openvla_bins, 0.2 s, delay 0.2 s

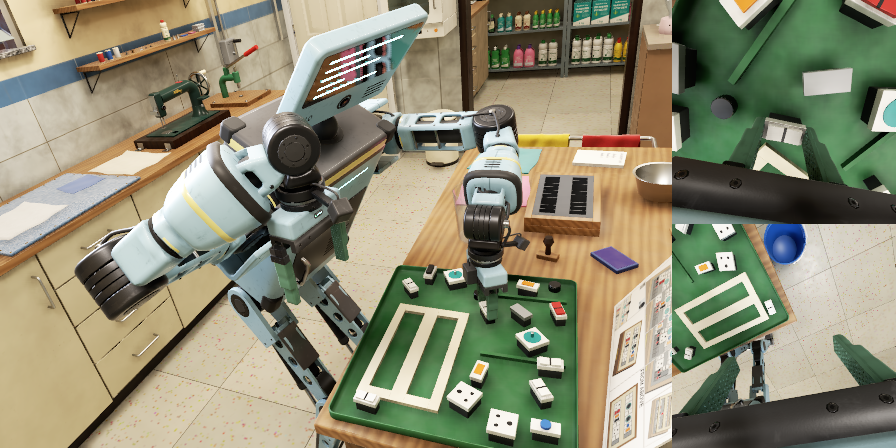R -27 74 755, 16 86 48, -59 47 -66, 110. L 325 177 1076, 17 86 47, 9 46 -88, 44. Base. Camera 757, -16 -86 -48

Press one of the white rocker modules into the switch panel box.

128 128 128 128 128 128 255 127 104 120 127 123 126 78 128 128 128
